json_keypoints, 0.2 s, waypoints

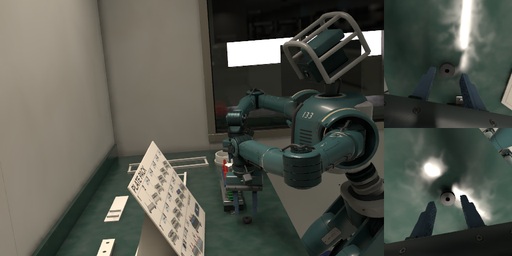R 338 -213 824, 0 0 -100, -82 57 0, 44. L 353 194 822, 0 0 -100, 98 -20 0, 44. Base. Camera 461 1409 1365, 3 -98 -21, -100 -1 -8
{"right": {"points": [337.9, -212.7, 944.0, 364.0, -231.1, 824.0, 311.6, -194.5, 824.0]}, "left": {"points": [352.8, 194.2, 942.3, 383.9, 187.5, 822.2, 321.2, 200.6, 822.3]}, "base": [0.0, 0.0, 0.000]}

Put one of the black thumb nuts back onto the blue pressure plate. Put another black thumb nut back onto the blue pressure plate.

{"right": {"points": [337.3, -213.9, 940.0, 363.8, -231.7, 820.0, 310.6, -196.5, 820.0]}, "left": {"points": [352.6, 194.0, 942.2, 383.8, 187.4, 822.1, 321.1, 200.4, 822.2]}, "base": [-0.2, -0.1, 0.000]}
